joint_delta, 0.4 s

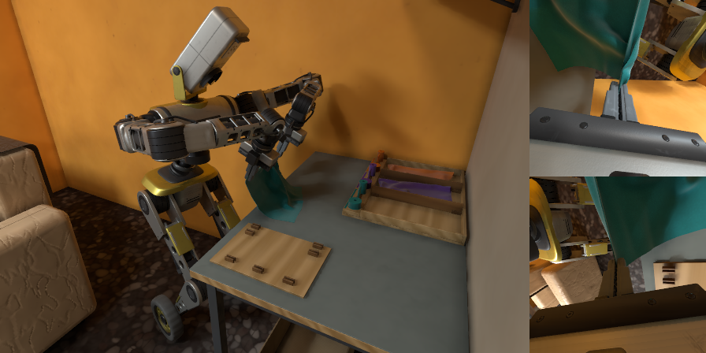R joints 102 11 -93 96 125 -93 -21, 299 18 878, -41 -5 -91, 87 27 -41, 2. L joints 124 69 -115 133 127 -92 -11, 232 224 878, -38 -12 -92, -87 -27 40, 2. Torso joints 261. Base. Camera 992 -586 1321, -65 63 -44, 70 72 -1

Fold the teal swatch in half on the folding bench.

R501500499499498497500498 L498499500497499496498498 B500500500
